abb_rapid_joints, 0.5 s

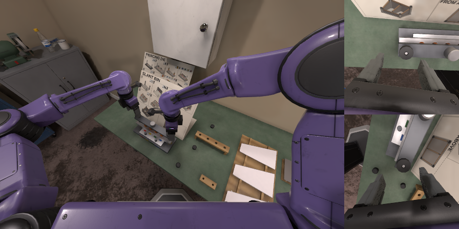R joints 145 -7 38 106 -11 -51 157, 415 2 168, 0 0 -100, 100 -1 0, 73. L joints 96 47 82 94 -54 -104 -142, 541 217 167, 0 0 -100, -66 -76 0, 73. Torso joints 783. Base. Head 0 52. Camera 126 0 672, 62 0 -79, 0 -100 0
T_ROB_R: MoveAbsJ [144.8,-6.6,38.5,106.3,-10.9,-51.1,157.5], vmax, fine, tool0;
T_ROB_R: g_MoveTo 73.0;
T_ROB_L: MoveAbsJ [95.8,47.1,82.2,93.8,-53.6,-104.1,-141.9], vmax, fine, tool0;
T_ROB_L: g_MoveTo 73.2;
Set_torso [782.6];
Set_base [0.0,0.0,0.0];
Set_head [0.1,51.9];

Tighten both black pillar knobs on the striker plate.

T_ROB_R: MoveAbsJ [161.2,6.9,32.5,126.6,-10.1,-50.1,150.6], vmax, fine, tool0;
T_ROB_R: g_MoveTo 80.2;
T_ROB_L: MoveAbsJ [101.6,64.4,82.3,102.1,-48.1,-111.8,-147.0], vmax, fine, tool0;
T_ROB_L: g_MoveTo 80.5;
